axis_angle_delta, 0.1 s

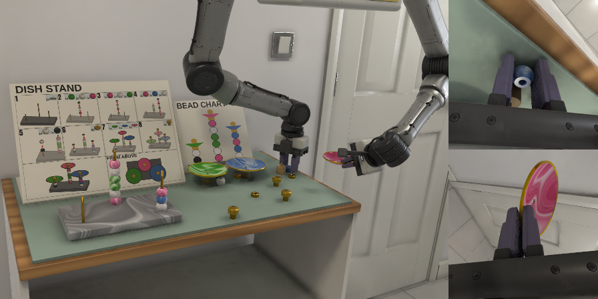R 89 -218 880, 87 1 -50, 50 1 87, 4. L 205 -87 843, 0 0 -100, -86 -50 0, 24. Base. Camera -898 745 1304, 84 -46 -29, -46 -88 5

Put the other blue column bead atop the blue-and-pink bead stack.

right position: 0.0 0.0 0.0; gripper: 0.0
left position: 0.1 -0.1 0.9; gripper: 0.1
base: 0.0 0.0 0.0
